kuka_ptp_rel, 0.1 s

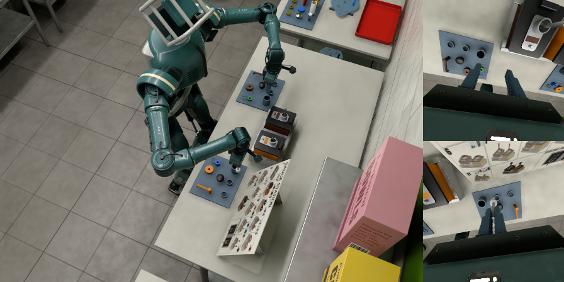R joints 83 61 -83 108 -93 93 47, 436 -285 220, 0 0 -100, 0 -100 0, 6. L joints 78 43 -78 112 -97 97 67, 421 158 211, 1 0 -100, 0 -100 0, 54. Torso joints 457. Base. Camera 664 -1018 1679, -22 46 -86, 91 41 -2

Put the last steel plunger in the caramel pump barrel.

R: PTP_REL {A1 0.41, A2 -3.29, A3 0.31, A4 -1.61, A5 0.11, A6 0.72, A7 1.67}
R: GRIP(0.0)
L: PTP_REL {A1 -1.91, A2 2.93, A3 -0.65, A4 3.12, A5 -1.52, A6 -1.53, A7 0.23}
